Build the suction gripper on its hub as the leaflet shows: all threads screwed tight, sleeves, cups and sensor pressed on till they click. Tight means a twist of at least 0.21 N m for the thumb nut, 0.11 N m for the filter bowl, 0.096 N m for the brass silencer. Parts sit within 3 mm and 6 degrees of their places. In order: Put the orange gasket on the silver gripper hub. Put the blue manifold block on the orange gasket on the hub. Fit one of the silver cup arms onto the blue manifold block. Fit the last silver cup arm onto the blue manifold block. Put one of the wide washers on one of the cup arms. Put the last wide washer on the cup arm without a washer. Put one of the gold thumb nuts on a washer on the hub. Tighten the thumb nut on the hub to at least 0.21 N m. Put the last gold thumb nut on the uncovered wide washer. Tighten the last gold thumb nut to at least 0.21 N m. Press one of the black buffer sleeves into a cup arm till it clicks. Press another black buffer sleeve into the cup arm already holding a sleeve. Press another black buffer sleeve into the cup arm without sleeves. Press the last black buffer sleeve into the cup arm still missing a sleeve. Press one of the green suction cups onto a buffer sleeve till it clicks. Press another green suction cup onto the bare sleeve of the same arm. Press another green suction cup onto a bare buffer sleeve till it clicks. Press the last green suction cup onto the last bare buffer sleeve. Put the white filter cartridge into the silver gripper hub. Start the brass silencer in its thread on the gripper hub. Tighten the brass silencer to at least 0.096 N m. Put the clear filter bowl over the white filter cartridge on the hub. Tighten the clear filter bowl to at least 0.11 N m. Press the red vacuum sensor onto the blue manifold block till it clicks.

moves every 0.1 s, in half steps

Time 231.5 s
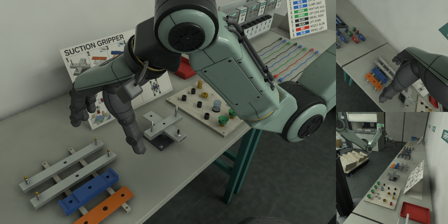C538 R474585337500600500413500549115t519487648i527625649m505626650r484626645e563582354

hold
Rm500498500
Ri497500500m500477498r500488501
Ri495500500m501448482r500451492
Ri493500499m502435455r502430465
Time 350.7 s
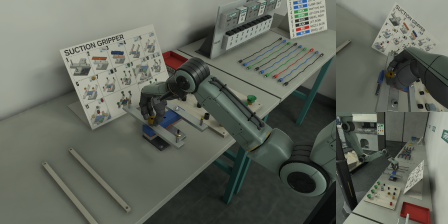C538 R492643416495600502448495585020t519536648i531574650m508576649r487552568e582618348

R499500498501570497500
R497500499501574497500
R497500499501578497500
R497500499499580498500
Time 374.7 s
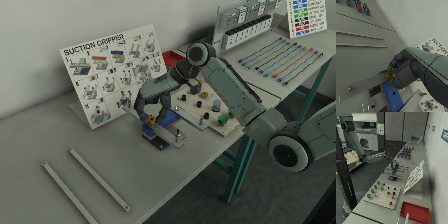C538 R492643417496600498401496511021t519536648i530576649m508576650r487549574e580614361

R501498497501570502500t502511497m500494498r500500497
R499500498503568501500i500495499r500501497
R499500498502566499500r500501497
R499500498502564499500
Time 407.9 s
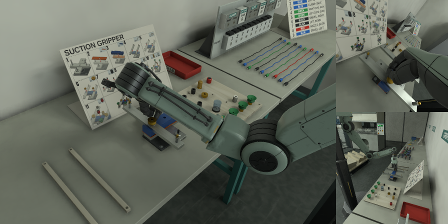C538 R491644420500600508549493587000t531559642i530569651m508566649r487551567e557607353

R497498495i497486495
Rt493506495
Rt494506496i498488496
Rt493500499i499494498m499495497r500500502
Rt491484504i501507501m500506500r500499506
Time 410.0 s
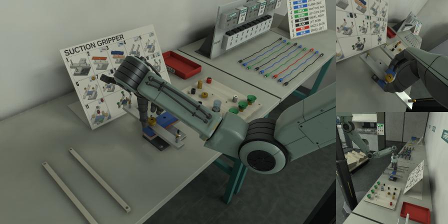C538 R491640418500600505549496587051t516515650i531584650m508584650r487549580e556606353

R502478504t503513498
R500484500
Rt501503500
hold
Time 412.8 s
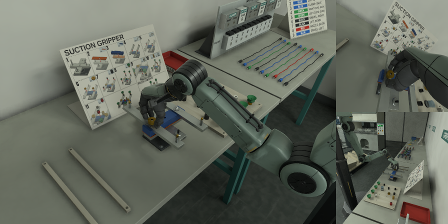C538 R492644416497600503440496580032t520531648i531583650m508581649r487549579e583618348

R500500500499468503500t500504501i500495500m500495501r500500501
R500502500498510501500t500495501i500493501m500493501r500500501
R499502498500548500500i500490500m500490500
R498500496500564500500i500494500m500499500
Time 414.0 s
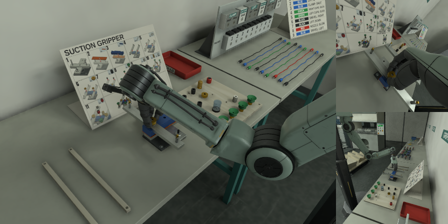C538 R491645417500600505542496591018t515537648i531570648m509577650r487548573e560608351

R507498496499516498500
Rt510528490r500501497
hold
R506498499500502500500
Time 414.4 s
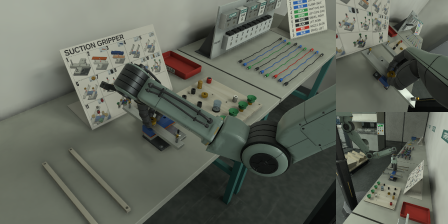C538 R491645416500600505548496588017t515537647i531571648m507576650r487550569e558607352

Rt511528490r500501498
hold
R502498499500500500500
hold
Rt512528489r500501500
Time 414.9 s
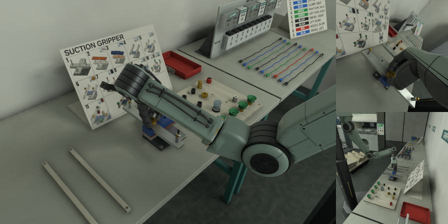C538 R491645416500600505547495588017t516538647i531571648m507576650r487551567e558607352

hold
R502500499500500500500
hold
Rt513528490m500482492
hold
Rt509520494i498492498m501487495
Rt502506499i499498500m500496499
Rt499500500i500501500m499500500
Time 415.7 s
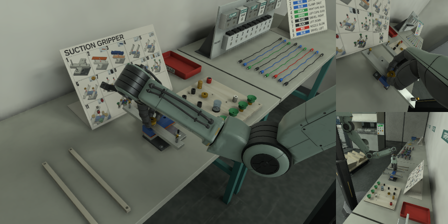C538 R491645416500600505547495588018t517537648i532572649m507577650r487552567e558607352

R500500500t499500500m499500500
Rt500500499i500501499m500501499
Rt500500499
Rt501497500i500503500m500503500
Rt502494501i499507501m501506500r500498504
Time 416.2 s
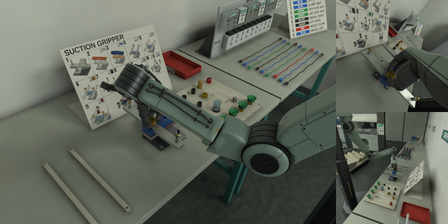C538 R491645416500600505547495588023t516535647i532574649m506579650r487552567e558607352

Rt503494501i499509501r500497507
Rt503497501m501502500r500497508
R500494500i500503501m501500500r500499507
R505480502500502500500r500500505
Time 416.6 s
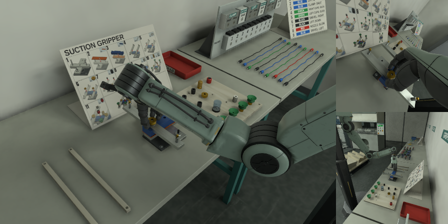C538 R491644416500600505547495588035t519529648i531583650m507583650r487548575e558607352

R515464510t500499500i500501500m501501500
R530458534499496498500m500501500r500500502
R545462558499488498500
R555474573500482500500
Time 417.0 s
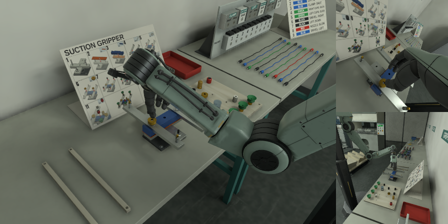C538 R497636423500600505544496590036t519529649i531584650m508584650r487548579e560608355

R560486579500478500500
R562498578499478498500
R560502579500478500500
R561508581502476499500
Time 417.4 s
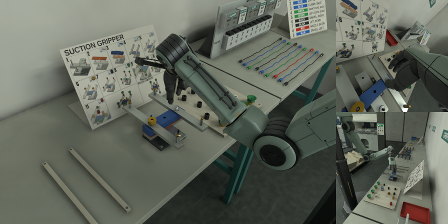C538 R509634439500600504530496595036t519529649i531584650m508584650r487548579e569610360

R561512581502476499500
R560516579500478500500
R560518579501478502500
R560522579503476501500
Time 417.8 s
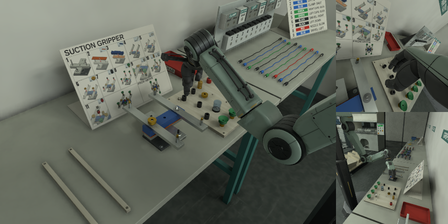C538 R524638459500600503511497599037t519528649i531584650m508584650r487548579e578612365

R559528577502476499500
R558532575500478500500
R557536576501478502500
R555544573503478501500
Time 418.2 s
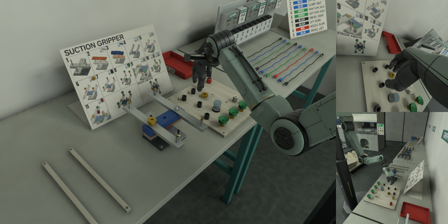C538 R537644476500600503493497600037t519528649i531584650m508584650r487548579e584611372

R551552566502480499500
R539556552500486500500
R526556536501492502500
R514544518
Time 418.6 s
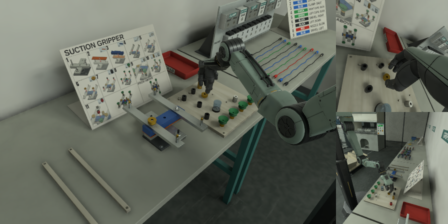C538 R546656488500600502481498598037t519528649i531584650m508584650r487548580e588609378

R506528506
R500516500
hold
R497502499
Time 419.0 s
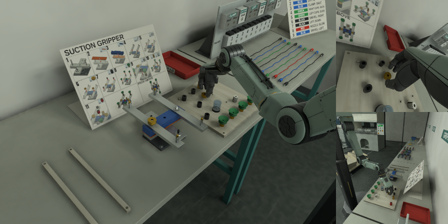C538 R547660488499600503481497598037t519528649i531584650m508584650r487548580e589609378

hold
hold
hold
R500508500
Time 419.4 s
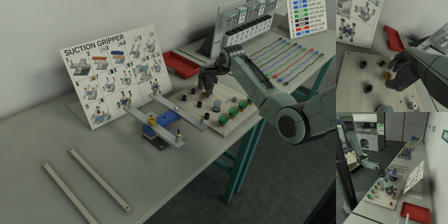C538 R546661488499600503481497598037t519528649i531584650m508584650r487548579e589609378

R500518500502500499500t500502500i500499500m500498500
R500522500t500505500i500495500m500494500
R502520499t500509500i500492500m500491500
R502512499t500511500i500490500m500489500
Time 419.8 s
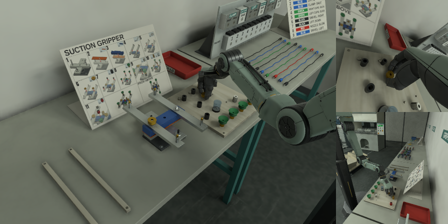C538 R546665489500600504481496598024t519534649i531578650m508577650r487548580e589609378

Rt501500500i500495500m500494500
Rt501500500i499500500m500499499
Rt501506498i499499499m500497498r500500499
Rt501513497i499497499m500496498r500500496
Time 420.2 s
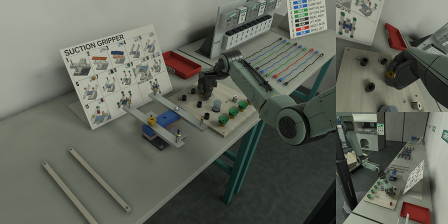C538 R546665488500600504481496598023t520534649i530577650m508575650r487548579e589609378

Rt501514496i500495499m500495498
R500498500m500494498r500500496
R497482499501498502500t500513497i499494499r500500497
R495464496501492502500t500512497i499493498m500493498r500500497
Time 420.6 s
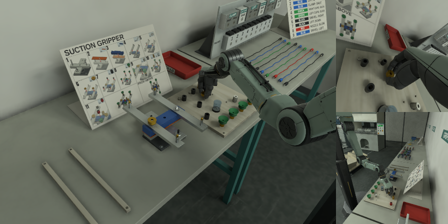C538 R546664488499600504480496598021t520536648i531577650m508576650r487548574e589610377

R493456488500482500500r500500497
R490458481500472500500t500512497r500501497
R487466480500466500500
R485472481500464500500i499494498r500501497
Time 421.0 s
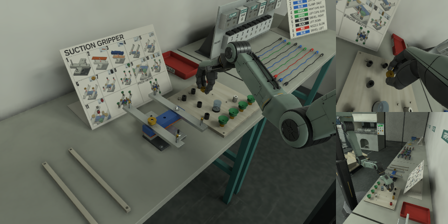C538 R544654484499600504459495591021t520536649i531576650m508575650r487549571e591610376

R484476479498464501500
R484480479498464501500
R483480477500464500500r500502498
R484480474500466500500
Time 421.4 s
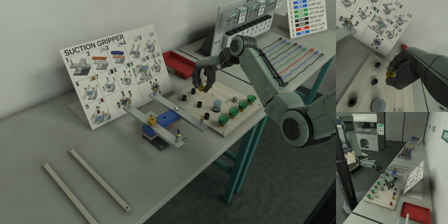C538 R540650479498600504436495577021t520536649i531576650m508575650r487551568e592610377

R484482474498466501500
R482484475498464501500
R482486475498464501500
R484486474499466498500
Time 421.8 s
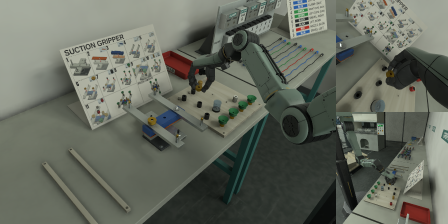C538 R536647473497600503418496557021t520536649i531576650m508575650r487552567e592609378

R483486473499466498500
R481486474498464501500
R481488474498464501500
R481490474498464501500
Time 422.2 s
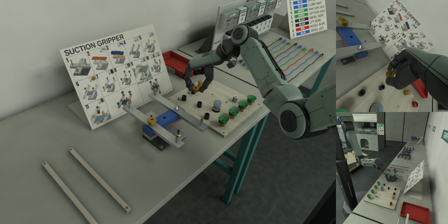C538 R532644467497600502405496532021t520536649i531576650m508575650r487552567e591608381

R483490473498466501500
R483490473498466501500
R480490472500464500500
R480490472500464500500
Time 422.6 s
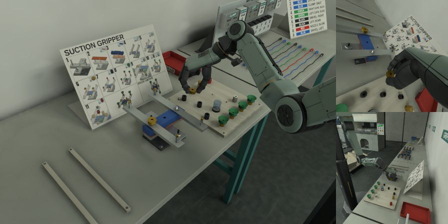C538 R528642461496600502400496505021t520536649i531576650m508575650r487552567e589606384

R481490474497466499500
R481492474497466499500
R482492471500464500500
R480492472500466500500
